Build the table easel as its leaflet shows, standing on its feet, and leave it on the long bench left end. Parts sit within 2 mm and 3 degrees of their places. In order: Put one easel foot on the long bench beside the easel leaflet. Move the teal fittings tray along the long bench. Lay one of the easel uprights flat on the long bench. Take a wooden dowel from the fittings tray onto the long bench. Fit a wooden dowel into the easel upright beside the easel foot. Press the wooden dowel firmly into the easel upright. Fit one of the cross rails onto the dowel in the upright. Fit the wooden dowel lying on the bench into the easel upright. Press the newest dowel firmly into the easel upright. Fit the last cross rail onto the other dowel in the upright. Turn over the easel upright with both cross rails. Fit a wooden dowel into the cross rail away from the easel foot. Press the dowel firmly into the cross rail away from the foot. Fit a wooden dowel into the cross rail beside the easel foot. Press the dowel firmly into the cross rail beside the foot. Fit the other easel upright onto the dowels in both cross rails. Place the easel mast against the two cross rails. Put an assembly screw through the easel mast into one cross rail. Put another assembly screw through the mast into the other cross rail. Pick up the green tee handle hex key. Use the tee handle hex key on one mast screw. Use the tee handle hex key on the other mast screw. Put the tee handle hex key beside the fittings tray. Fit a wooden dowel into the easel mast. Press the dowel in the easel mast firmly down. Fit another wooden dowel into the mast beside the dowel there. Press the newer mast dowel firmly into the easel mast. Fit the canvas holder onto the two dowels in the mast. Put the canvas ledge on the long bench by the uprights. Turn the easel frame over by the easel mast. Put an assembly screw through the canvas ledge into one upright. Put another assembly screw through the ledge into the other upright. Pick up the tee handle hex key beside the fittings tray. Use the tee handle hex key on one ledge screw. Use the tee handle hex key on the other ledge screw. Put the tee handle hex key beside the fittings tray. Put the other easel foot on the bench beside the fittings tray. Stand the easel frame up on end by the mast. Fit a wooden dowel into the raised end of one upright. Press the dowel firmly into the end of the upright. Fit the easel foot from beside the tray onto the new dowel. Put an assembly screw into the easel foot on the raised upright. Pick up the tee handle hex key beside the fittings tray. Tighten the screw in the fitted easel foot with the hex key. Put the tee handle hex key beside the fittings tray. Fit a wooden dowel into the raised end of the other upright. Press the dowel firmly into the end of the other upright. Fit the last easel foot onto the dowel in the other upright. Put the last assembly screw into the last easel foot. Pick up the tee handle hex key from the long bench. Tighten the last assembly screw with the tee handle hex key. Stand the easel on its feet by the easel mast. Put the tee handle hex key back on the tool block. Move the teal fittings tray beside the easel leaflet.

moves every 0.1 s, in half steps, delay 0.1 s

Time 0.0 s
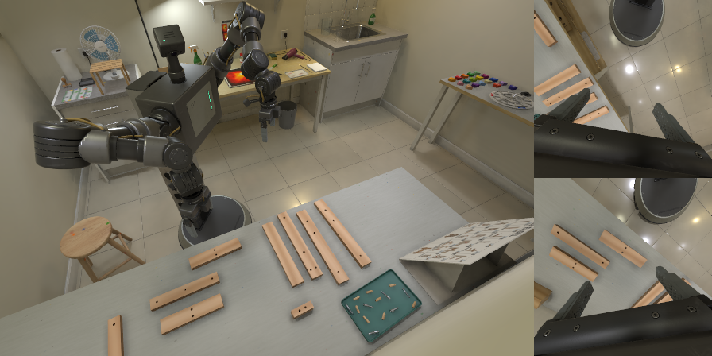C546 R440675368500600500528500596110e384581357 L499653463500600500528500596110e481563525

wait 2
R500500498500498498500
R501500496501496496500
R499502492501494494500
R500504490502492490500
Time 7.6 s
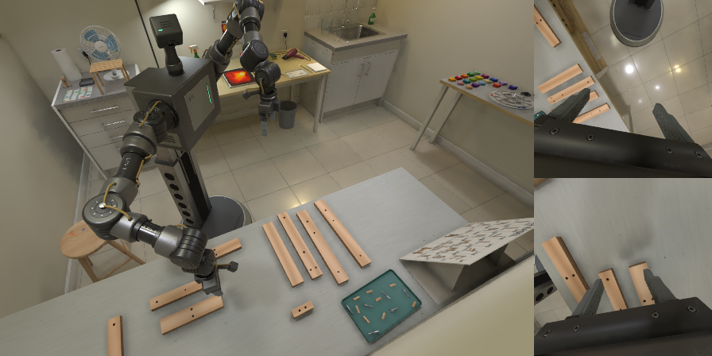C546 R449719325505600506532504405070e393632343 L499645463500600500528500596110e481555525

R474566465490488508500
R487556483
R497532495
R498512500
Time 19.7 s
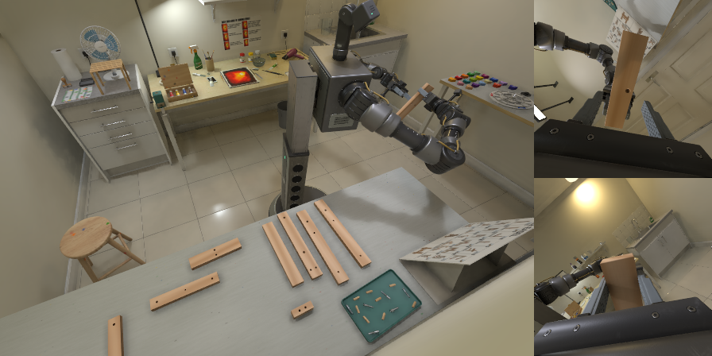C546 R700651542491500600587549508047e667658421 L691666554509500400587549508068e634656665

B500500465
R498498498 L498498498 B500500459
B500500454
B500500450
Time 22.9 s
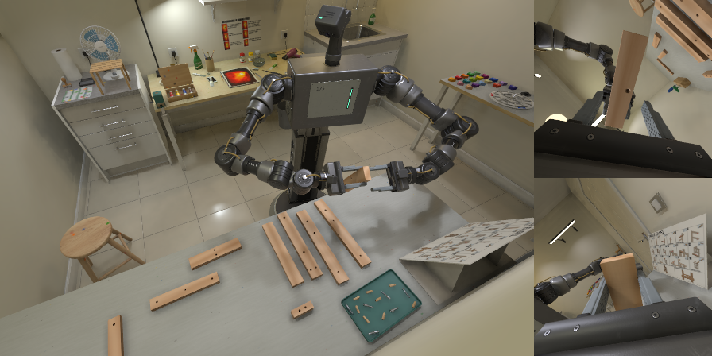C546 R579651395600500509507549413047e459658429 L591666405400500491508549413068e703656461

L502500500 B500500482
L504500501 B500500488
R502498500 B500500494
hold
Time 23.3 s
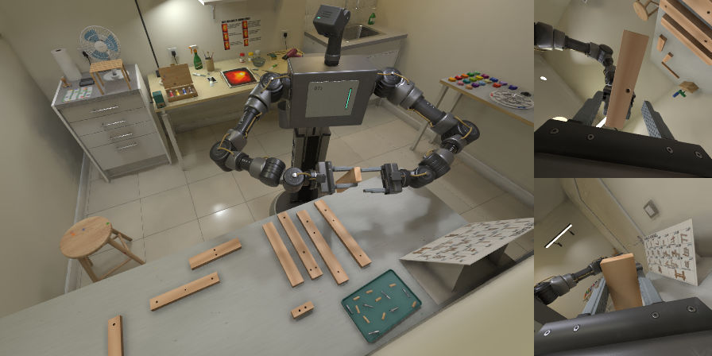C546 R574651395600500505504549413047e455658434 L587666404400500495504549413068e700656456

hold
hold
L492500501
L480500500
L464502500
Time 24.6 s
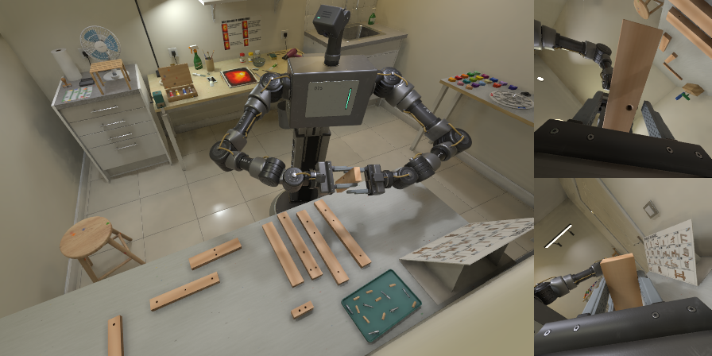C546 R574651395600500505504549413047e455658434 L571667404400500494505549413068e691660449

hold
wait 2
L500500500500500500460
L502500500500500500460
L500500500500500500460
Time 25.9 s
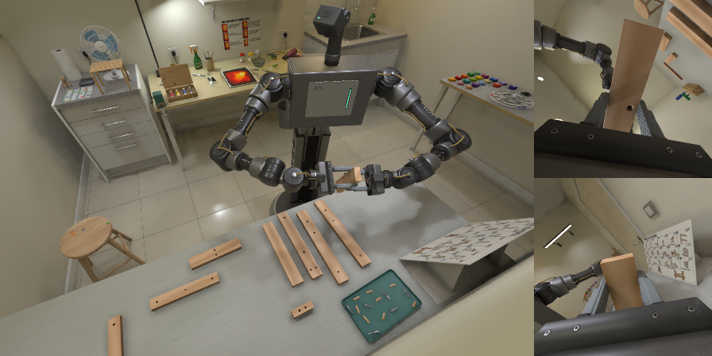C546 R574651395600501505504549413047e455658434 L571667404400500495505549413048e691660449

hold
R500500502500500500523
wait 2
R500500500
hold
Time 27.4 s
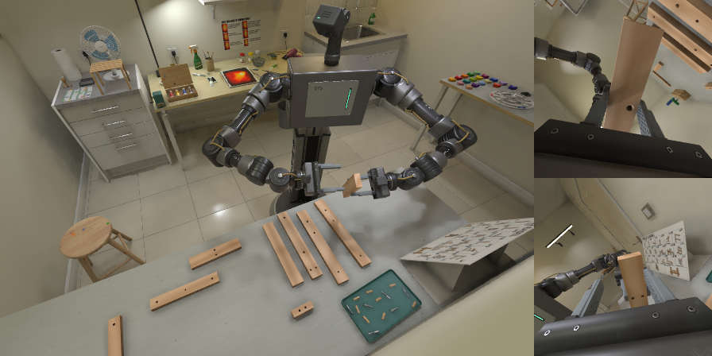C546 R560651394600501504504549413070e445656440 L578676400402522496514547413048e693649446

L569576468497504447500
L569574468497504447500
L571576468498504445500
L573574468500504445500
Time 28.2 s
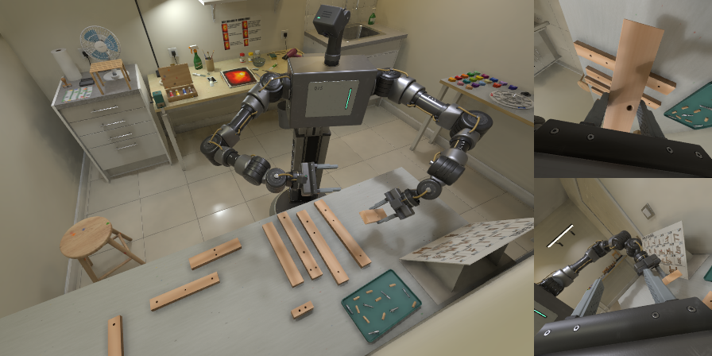C546 R560651394600501505504549413070e445656440 L605704387437578500535528411048e685631436

L577570469498504445500e432472459
L579570469498504445500
L573568468497504447500
L568566470498504453500
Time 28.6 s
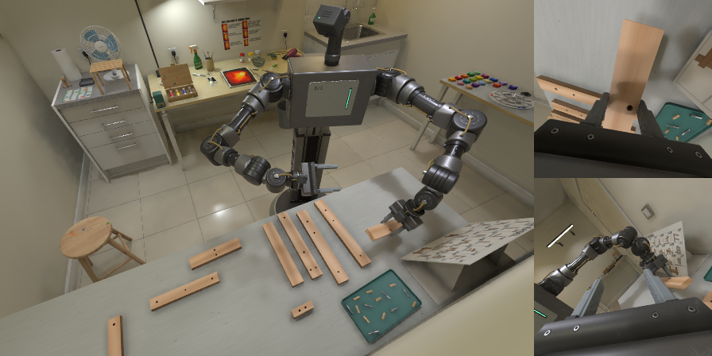C546 R560651394600501505504549413070e445656440 L623720380474597501540511409048e669627427

L555564475499504461500
L540566483497502471500
R500498502 L522562490497502483500
L511556498
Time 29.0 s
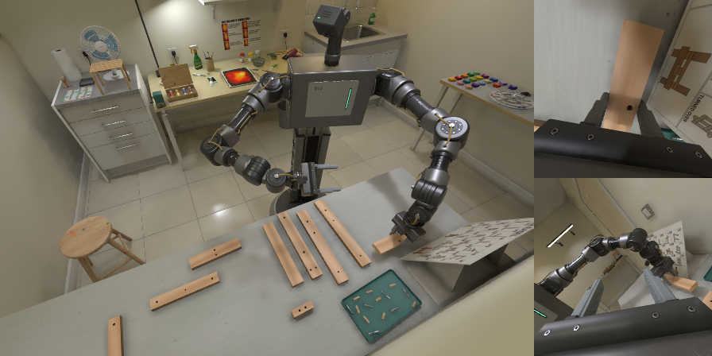C546 R560652394600501505504549413070e445656440 L632731376497600500540502408048e659631424

L502542498
L500528500500500500500
L498514502
hold
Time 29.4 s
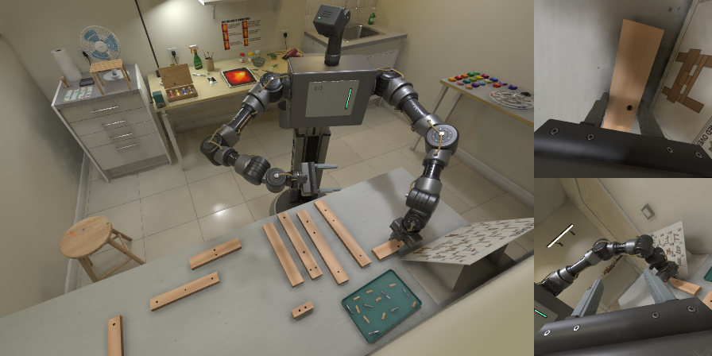C546 R560651394600501505504549413070e445656440 L634740375500600500540500408048e655638423

hold
hold
L500502502500500500521
hold
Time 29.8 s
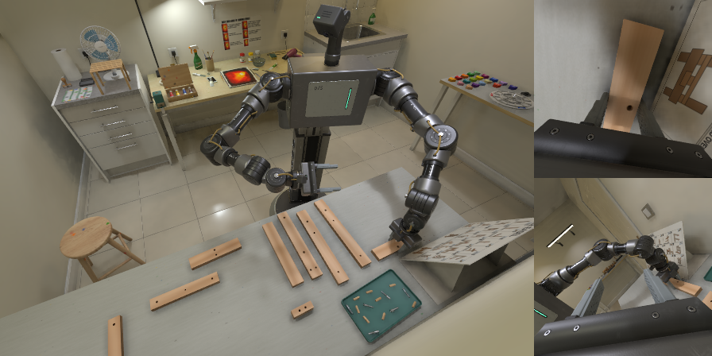C546 R559651394600501505504549413070e445656440 L634740375500600499540499408048e655638423

hold
R500500500
L500498500
L500486500
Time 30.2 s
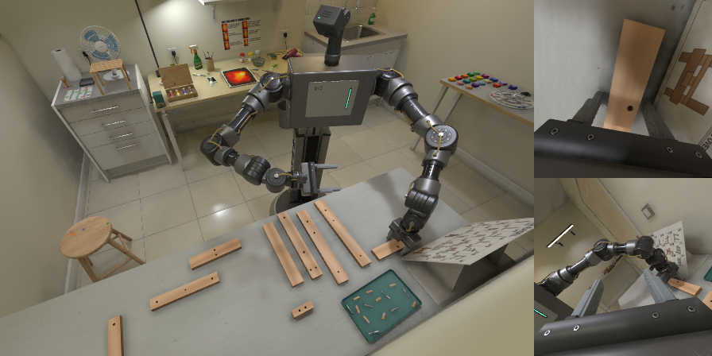C546 R559651394600501505504549413070e445656440 L634740375500600500540499408069e655638423

L500470498
L502444498
L502420502502500500500e520438502
L502396502e522420502
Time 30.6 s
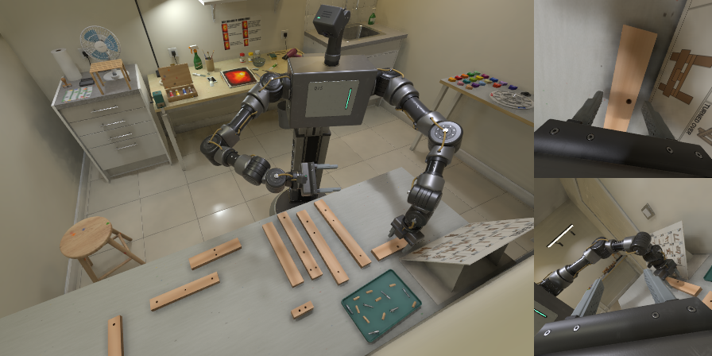C546 R559651394600501505504549413070e445656440 L634731375500600499540499408069e658631423

L504386503
L500406500
L498436500
L498470500
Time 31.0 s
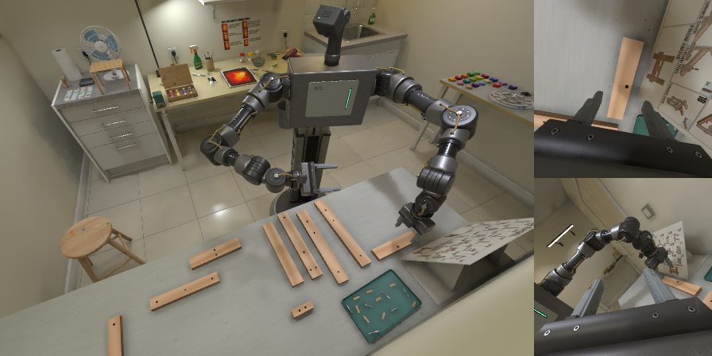C546 R559651394600500505504549413070e445656440 L634712375500600500540500408069e661618424

hold
hold
hold
hold
B500500497
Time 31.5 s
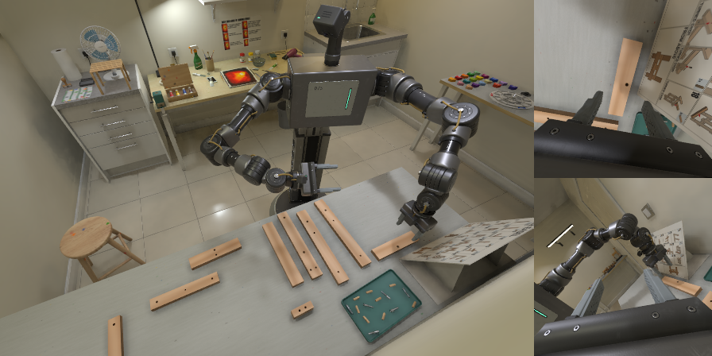C546 R559651394600501505504549413070e445656440 L634711375500600500540500408069e661617424

B500500488
B500500476
L496498499 B500500464
R494500501 L494498501 B500500453
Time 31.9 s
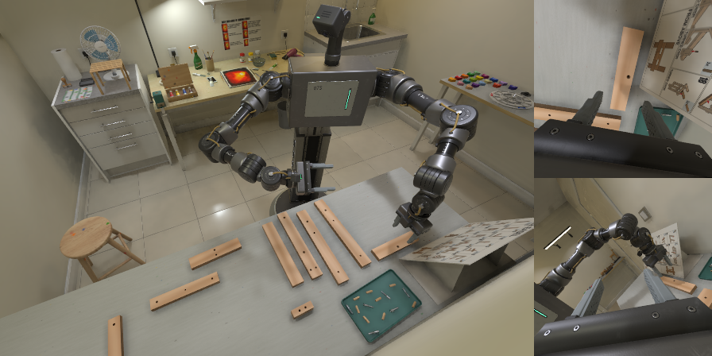C546 R553651395600501500500549413070e442656444 L627711372500600500535500406069e658617421

B500500443
R496500501 B500500436
L498500500 B500500430
B500500426
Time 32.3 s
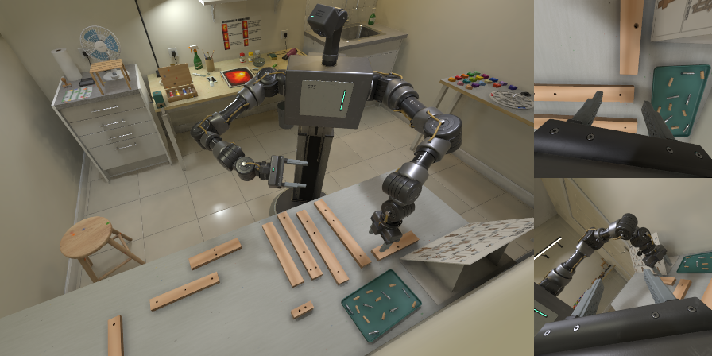C546 R529651399598501482484549414070e430656466 L597711364500600500518500402069e638617407

R500498502 B500500424
B500500425
L500498502 B500500427
B500500432
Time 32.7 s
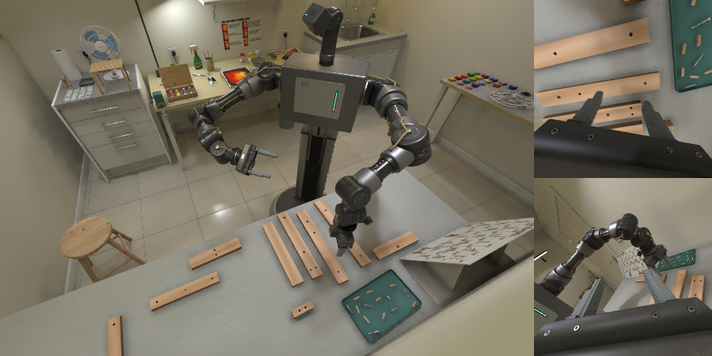C546 R500651412592500460465549420070e419656499 L558711362500600500495500400069e608617394

B500500439
B500500447
R502500498 L502500498 B500500456
L504500499 B500500467
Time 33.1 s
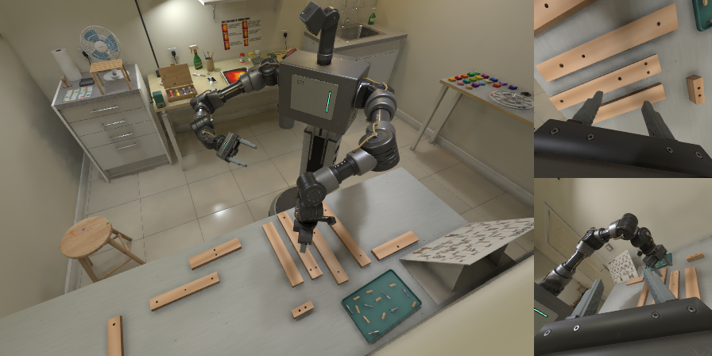C546 R479651427582500443450549428070e416656533 L526711367500600500476500403069e578617389

B500500480
R505500497 L504500499 B500500492
L505500497
hold
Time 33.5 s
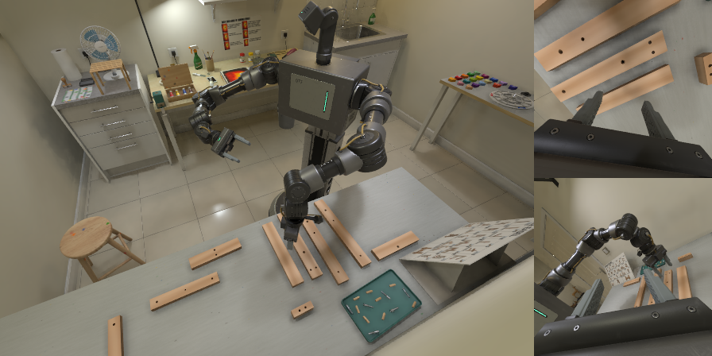C546 R475651430580500440447549430070e416656538 L520711368500600500472500404069e573617388

hold
hold
hold
L515502495500496502460
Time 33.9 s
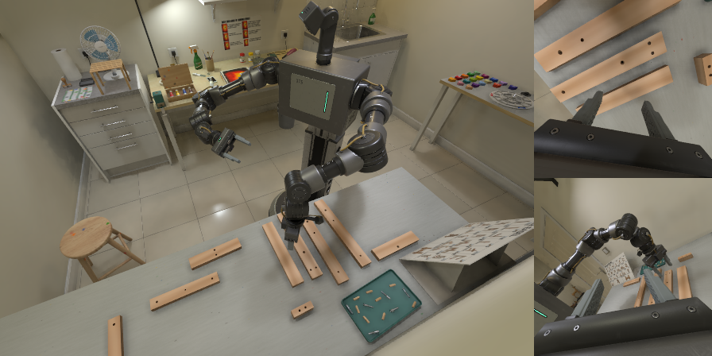C546 R475651430580500440447549430070e416656538 L520711368500600500472500404069e573617388

L533506486499490504460
L562510472499482506460
L588514463501476508462
L605518456500470510500
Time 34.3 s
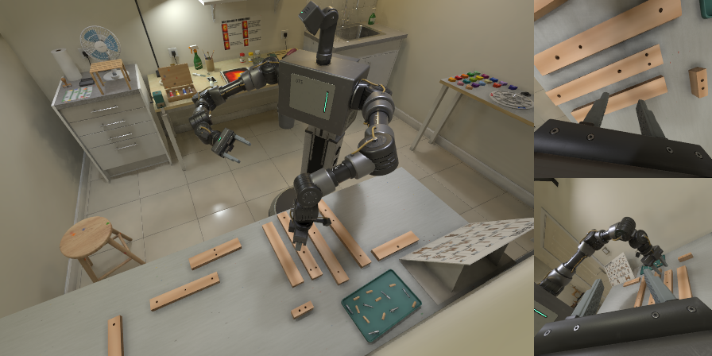C546 R475651430580500440447549430070e416656538 L531713363497600499483499401034e586618384

L612520455498468512500
L614518453498468512500e628510486
L614516455500468512500e623508495
L610516455500468512500
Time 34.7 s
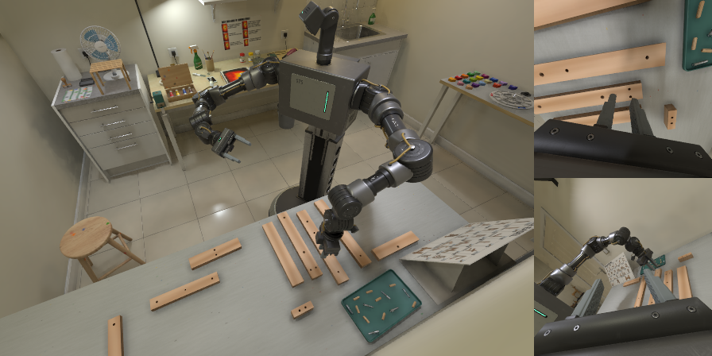C546 R475651430580501440447549430070e416656538 L554716354489599497505498400025e611621381

L611520457498468510500
L610520455498466510500
L608520454498466512500
L606520452498468512500
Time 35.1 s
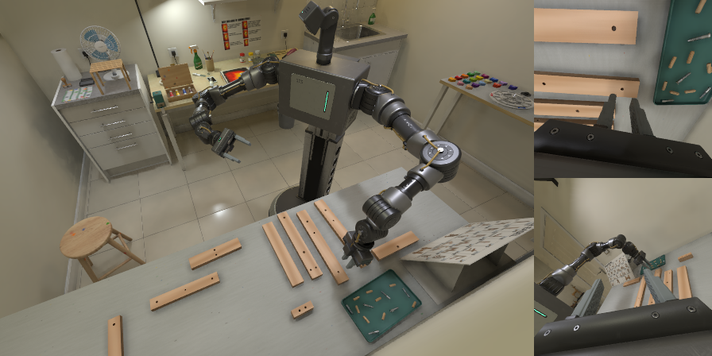C546 R475651430580501440447549430070e416656538 L575720345482598493528498404025e632625384

L603522455498472510500e571514521
L584532460501476508500e546518516
L557542467499482506500e521524508
L529546477499488504500e502526502
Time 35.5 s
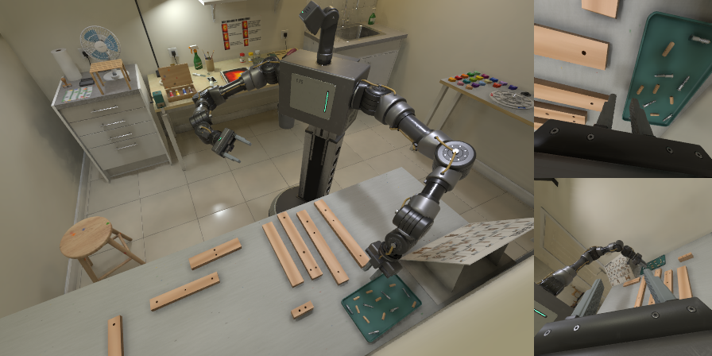C546 R476651430580501440447549430070e416656538 L592727337478597489544500410025e642629387

L509542485
L499526496
L500510500
hold
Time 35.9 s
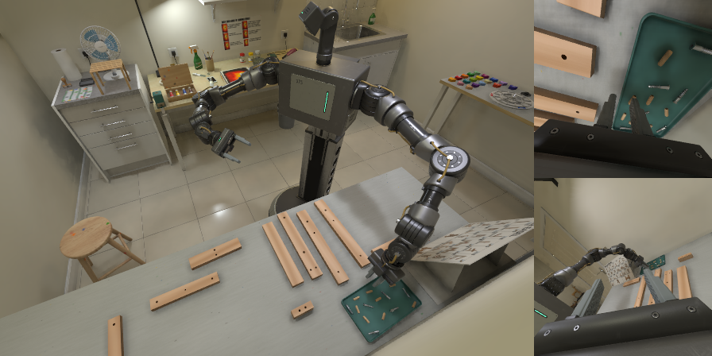C546 R475651430580501440447549430070e416656538 L593732335478597489546500411025e640632387

hold
L498512500
L494524499
L492530499
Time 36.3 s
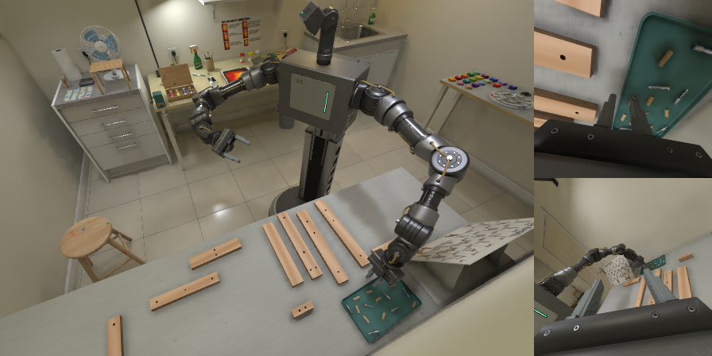C546 R475651430580501440447549430070e416656538 L593734335478597488546500411025e640632387

L492528499
L494522499
L496514499
hold
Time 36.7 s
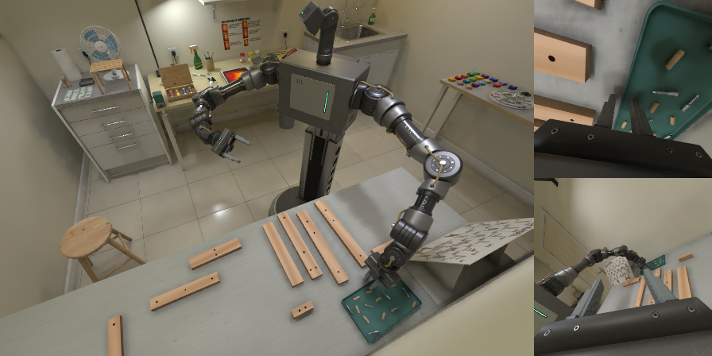C546 R475651430580501440447549430070e416656538 L592739335478597488546500411025e636636386

L498502500
hold
hold
L500500500500498502500
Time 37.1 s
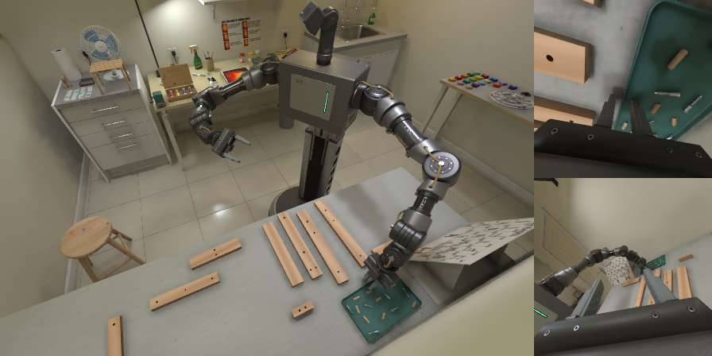C546 R475651430580501440447549430070e416656538 L591739335478597488546500411025e636636386

hold
hold
hold
L500498500500500500475
hold
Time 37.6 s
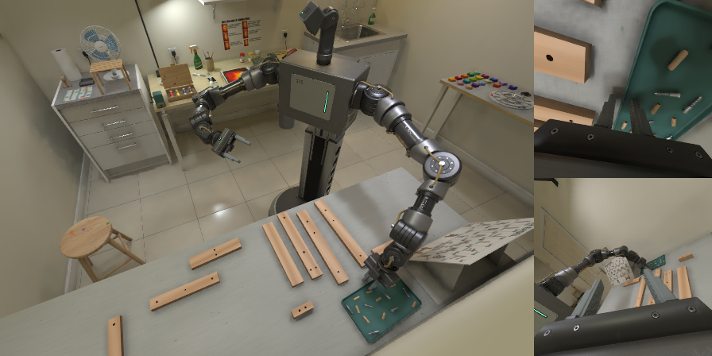C546 R475651430580501440447549430070e416656538 L592739335477597488547500411025e637637386

hold
hold
hold
hold
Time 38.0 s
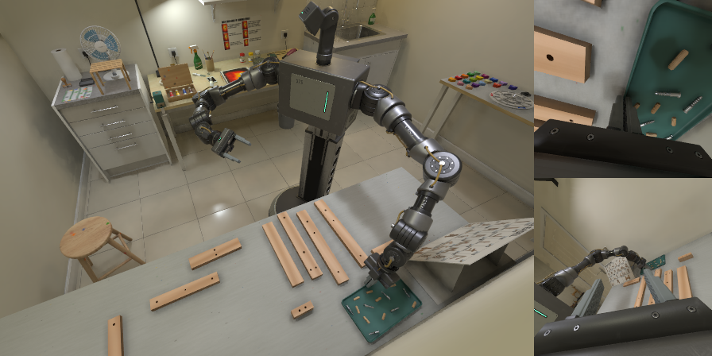C546 R475651430580501440447549430070e416656538 L592739335477597488547500411002e637637386

hold
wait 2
L500498500498500500500
L500496500496500497500
L498492500
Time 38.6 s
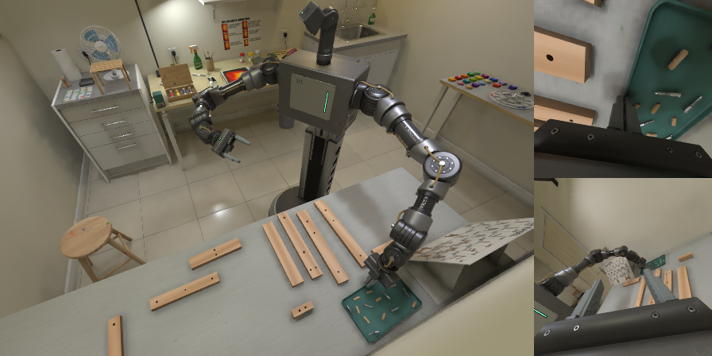C546 R475651430580501440447549430070e416656538 L592739335477597487546499411002e637636386

L498484500
L500478502496500499500
L502472502
L502470502
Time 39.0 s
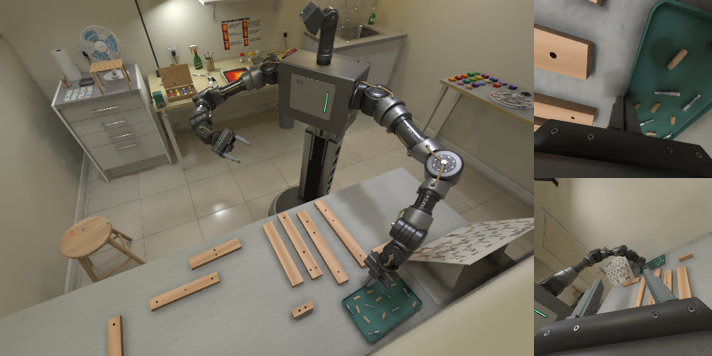C546 R475651430580501440447549430070e416656538 L591736335478597486546498411002e639634386

L500472500
L500482500
hold
hold
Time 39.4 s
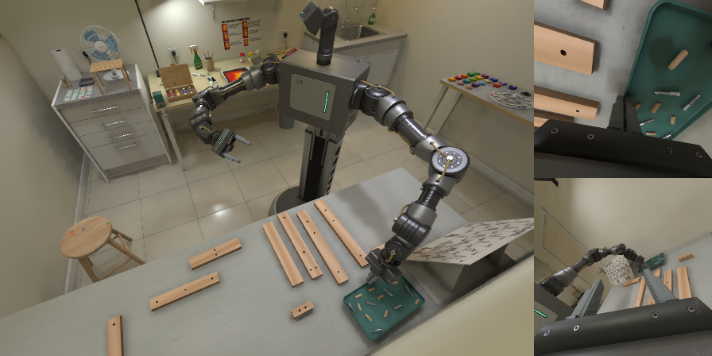C546 R475651430580501440447549430070e416656538 L591732335478596486546497411002e640632387

L500498500
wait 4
L498496500
hold
hold
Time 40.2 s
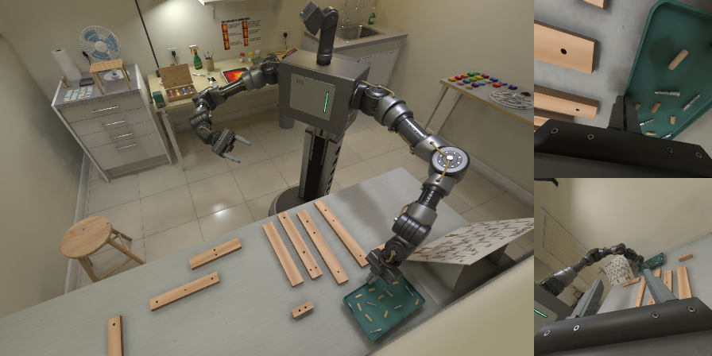C546 R475651430580501440447549430070e416656538 L591732335478597486546497411002e640632387

hold
L500488502496500497500
L499478506
L492472523496502497500
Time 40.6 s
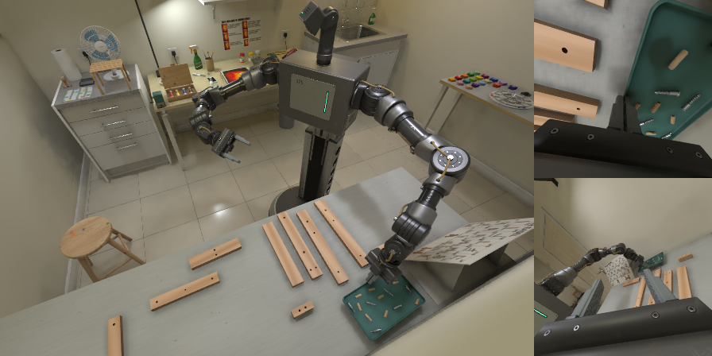C546 R475651430580501440447549430070e416656538 L591730335479597485546496412002e640631387

L484472544496504499500e523476506
L474476566496504499500
L469482584498506500500
L465488591500506500500
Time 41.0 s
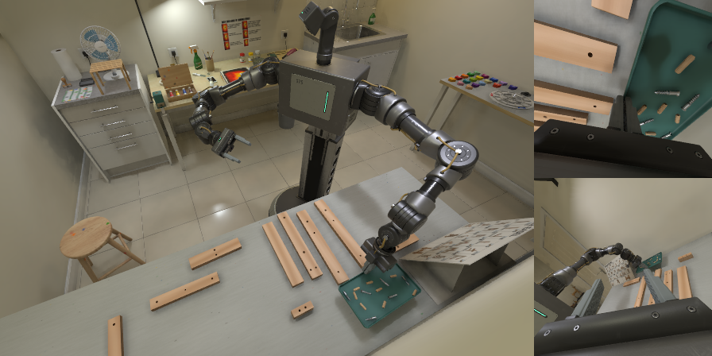C546 R475651430580501440447549430070e416656538 L587726347479596483544494410002e645628388

L466490589500508500500
L468492586500514500500
L471492582500520500500
L474492575500526500500
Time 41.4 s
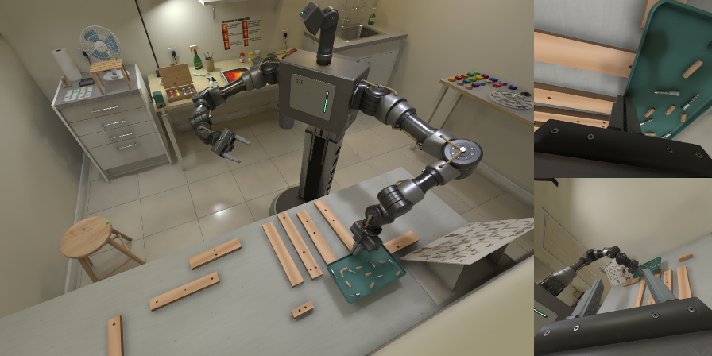C546 R475651430580501440447549430070e416656538 L580724364478596485536494407002e648628389

L480492568500532500500
L485494562500540500500e502492500
L489496559500546500500
L492496554500552500500
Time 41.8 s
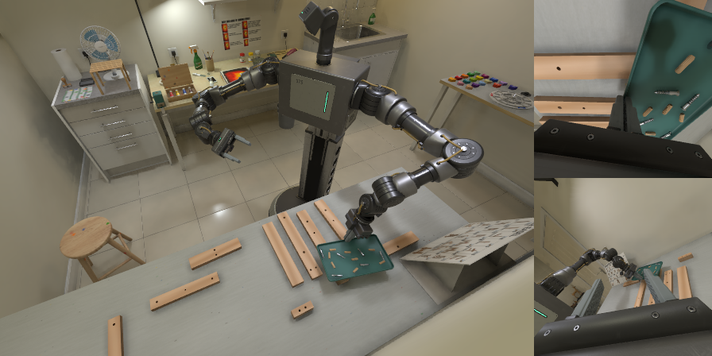C546 R475651430580501440447549430070e416656538 L577723375475596490515494401002e648627390

L495498550500556500500
L497498548500560500500
L499498549500560500500
L499498551500560500500
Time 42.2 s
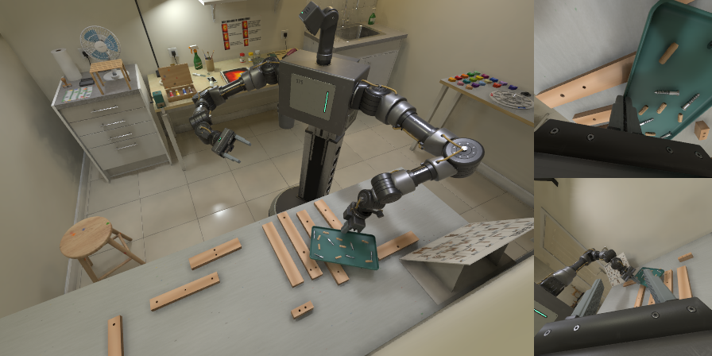C546 R475651430580501440447549430070e416656538 L576723386474596501475495403002e648627390

L497498550498558500500e487492494
L497498550498560500500
L497498550500560500500
L499498549500558500500
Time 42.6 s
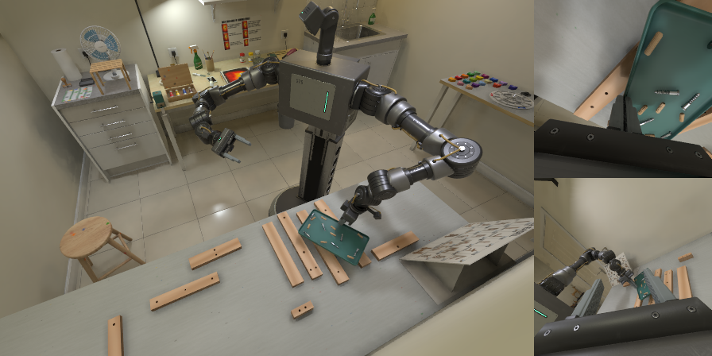C546 R475651430580501440447549430070e416656538 L575723397477597513434495425002e645626388

L500498547500556500500
L501498543500552500500
L500498536500546500500
L498498532500540502500
